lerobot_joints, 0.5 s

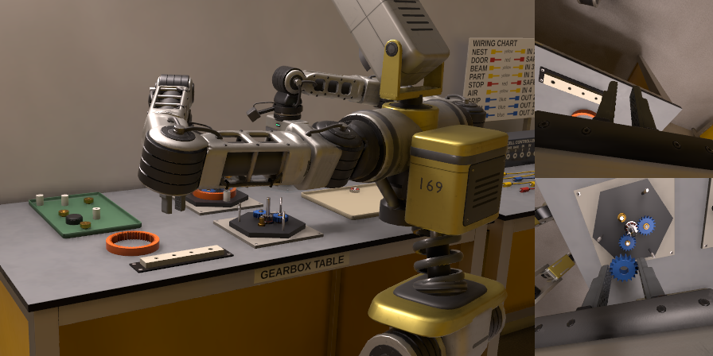R joints 95 31 -84 103 -85 98 -3, 420 -95 1006, 0 -1 -100, 97 -26 1, 38. L joints 114 82 -98 126 102 -101 42, 320 330 1021, 0 0 -100, 4 100 0, 20. Torso joints 398. Base. Camera -666 1165 1409, 65 -72 -25, -73 -68 4
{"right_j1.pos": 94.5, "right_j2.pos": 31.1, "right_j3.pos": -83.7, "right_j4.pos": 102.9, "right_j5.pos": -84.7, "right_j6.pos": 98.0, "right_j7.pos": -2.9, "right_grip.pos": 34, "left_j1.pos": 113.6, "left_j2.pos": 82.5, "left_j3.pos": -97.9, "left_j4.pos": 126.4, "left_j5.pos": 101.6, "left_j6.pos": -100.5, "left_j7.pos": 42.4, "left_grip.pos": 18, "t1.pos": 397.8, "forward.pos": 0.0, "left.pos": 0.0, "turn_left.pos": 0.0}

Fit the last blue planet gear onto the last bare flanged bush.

{"right_j1.pos": 87.8, "right_j2.pos": 21.2, "right_j3.pos": -88.5, "right_j4.pos": 93.4, "right_j5.pos": -92.8, "right_j6.pos": 91.1, "right_j7.pos": -17.6, "right_grip.pos": 0, "left_j1.pos": 113.6, "left_j2.pos": 82.5, "left_j3.pos": -97.9, "left_j4.pos": 126.4, "left_j5.pos": 101.7, "left_j6.pos": -100.5, "left_j7.pos": 42.3, "left_grip.pos": 18, "t1.pos": 397.8, "forward.pos": -0.2, "left.pos": 0.0, "turn_left.pos": 0.0}
